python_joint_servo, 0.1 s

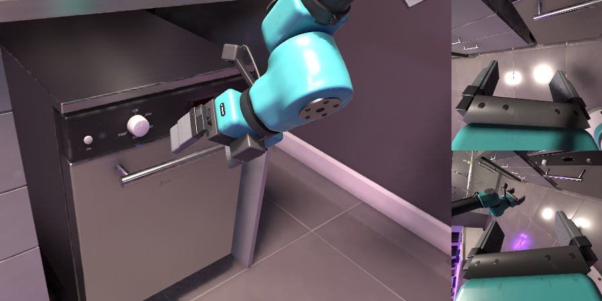R joints 15 27 131 120 39 49, 519 -179 950, 71 56 -44, 20 -75 -63, 94. L joints -2 61 89 40 -18 82, 759 174 738, 68 -9 -73, -58 -68 -46, 94. Camera 578 670 1056, 25 -82 -52, -94 -34 9
right.servo_j([0.262, 0.471, 2.286, 2.100, 0.683, 0.849])
right.gripper.move(0.094)
left.servo_j([-0.042, 1.064, 1.559, 0.693, -0.306, 1.437])
left.gripper.move(0.094)

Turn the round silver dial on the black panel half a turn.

right.servo_j([0.261, 0.471, 2.286, 2.099, 0.683, 0.849])
left.servo_j([-0.067, 1.167, 1.529, 0.395, -0.459, 1.557])
